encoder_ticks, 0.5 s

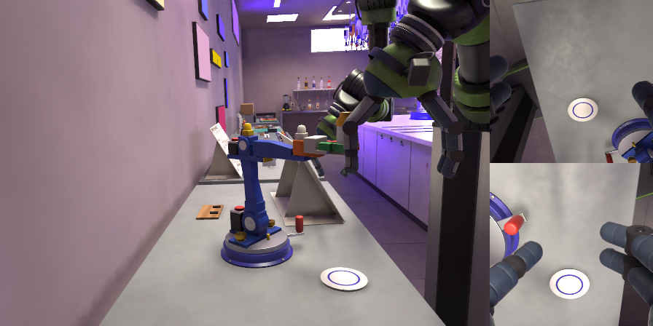R joints -49 -14 122 -35 -87 -121, 336 -23 205, 1 0 -100, -97 24 -1, 46, tips 0 -32 145, 12 31 146, -12 30 146. L joints 39 15 109 37 -103 129, 487 461 320, 0 0 -100, 88 -47 0, 99, tips 0 59 145, 12 -57 147, -12 -57 147. Torso joints 842. Base. Camera 791 873 415, -22 -96 -18, -97 23 -4
1489,1883,3436,1647,1061,666,46,0,-32,145,12,31,146,-12,30,146,2486,2221,3292,2474,877,3518,99,0,59,145,12,-57,147,-12,-57,147,842,0,0,2048

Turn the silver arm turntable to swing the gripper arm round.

1478,1880,3452,1646,1036,673,46,0,-32,145,12,31,146,-12,30,146,2486,2221,3292,2474,877,3518,99,0,59,146,12,-58,147,-12,-58,147,842,0,0,2048
